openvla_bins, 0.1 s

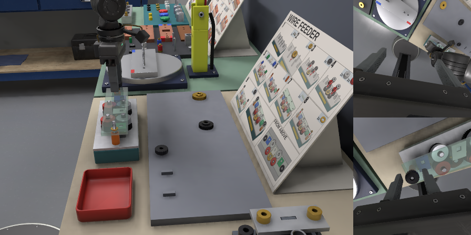R -160 -91 1041, 3 88 47, -4 47 -88, 45. L -174 -470 1016, 2 88 47, 38 43 -82, 110. Camera 504, -2 -88 -47

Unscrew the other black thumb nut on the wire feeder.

128 128 128 128 128 128 96 128 128 128 128 128 128 255
